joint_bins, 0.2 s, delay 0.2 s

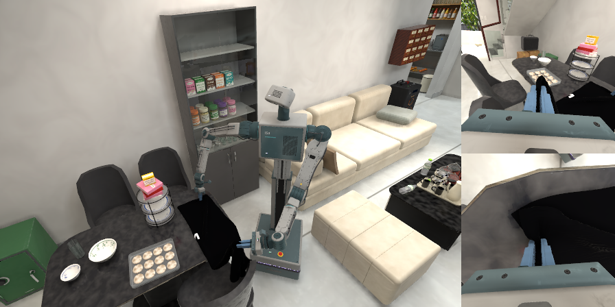R joints -52 59 83 68 -22 -146, 160 -654 768, 22 -3 -97, 69 71 13, 11. L joints 39 -16 54 63 -72 -82, 727 -140 1081, 17 -96 -21, -98 -18 0, 6. Torso joints 915. Camera 1448 114 2162, -79 -28 -55, -28 96 -8

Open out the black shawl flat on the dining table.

120 134 138 83 127 177 16 128 128 128 128 128 128 16 128
